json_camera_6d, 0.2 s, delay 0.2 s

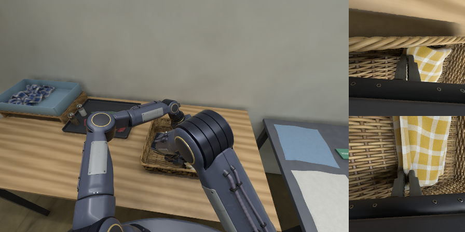R 64 216 751, 51 50 71, 86 -26 -44, 8. L 88 93 875, 50 61 62, 86 -26 -43, 2. Base. Head 8 45. Camera 726, 0 -70 -71
{"right": {"position": [0.064, 0.216, 0.751], "rotation": [0.033, -0.829, 0.558, 0.862, -0.259, -0.436], "gripper": 0.008}, "left": {"position": [0.088, 0.093, 0.875], "rotation": [0.101, -0.744, 0.661, 0.863, -0.265, -0.430], "gripper": 0.002}, "base": [0.000, 0.000, 0.000], "head": [0.141, 0.786]}

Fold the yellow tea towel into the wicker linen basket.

{"right": {"position": [0.060, 0.222, 0.756], "rotation": [0.023, -0.828, 0.561, 0.857, -0.273, -0.438], "gripper": 0.005}, "left": {"position": [0.085, 0.097, 0.881], "rotation": [0.099, -0.746, 0.658, 0.859, -0.270, -0.435], "gripper": 0.003}, "base": [0.000, 0.000, 0.000], "head": [0.140, 0.786]}
